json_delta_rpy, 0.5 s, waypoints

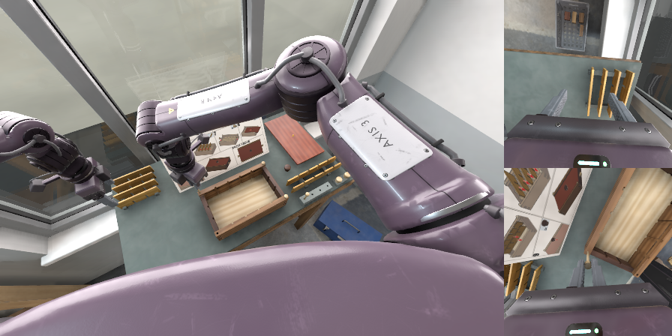R 426 135 163, 0 0 -100, -64 -77 0, 13. L 442 409 149, 0 0 -100, 94 34 0, 78. Base. Camera 124 -6 711, 52 -8 -85, -15 -99 0

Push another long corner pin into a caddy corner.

{"right": {"position": {"x": -0.2, "y": 1.0, "z": -45.5}, "grip": 0.00}, "left": {"position": {"x": 0.0, "y": 0.2, "z": -0.1}}}
